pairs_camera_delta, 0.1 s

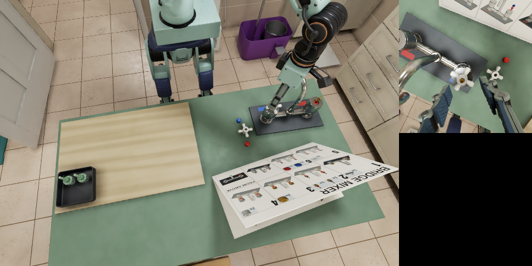R 265 -118 696, 0 40 92, -58 75 -33, 55. Base. Camera 1639, 1 -40 -92

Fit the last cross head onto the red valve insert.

position x=-34 y=+20 z=-3 rotation rx=+0.0 ry=-0.2 rz=-0.5
